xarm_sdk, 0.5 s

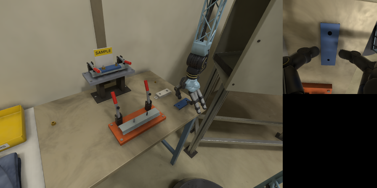R 477 -285 35, -1 0 -100, -97 24 1, 44, tips 0 -37 166, 30 124 158, 0 30 160, -30 122 159. Base. Camera 334 421 583, 45 -65 -62, -80 -60 5
arm.set_servo_cartesian([476.9, -285.3, 35.3, 179.3, -0.4, -103.7])
arm.set_gripper_position(246)
arm.move_thumb(0.0, -37.0, 165.7)
arm.move_index(30.3, 123.6, 157.7)
arm.move_middle(0.0, 30.5, 160.2)
arm.move_ring(-30.3, 122.2, 158.8)
base.move(0.0, 0.0, 0.0)

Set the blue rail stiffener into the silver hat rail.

arm.set_servo_cartesian([477.8, -285.1, 32.8, 179.5, -0.6, -103.8])
arm.set_gripper_position(277)
arm.move_thumb(0.0, -37.2, 159.4)
arm.move_index(30.3, 124.9, 157.4)
arm.move_middle(0.0, 35.2, 160.8)
arm.move_ring(-30.3, 124.9, 156.7)
base.move(0.1, 0.0, 0.0)
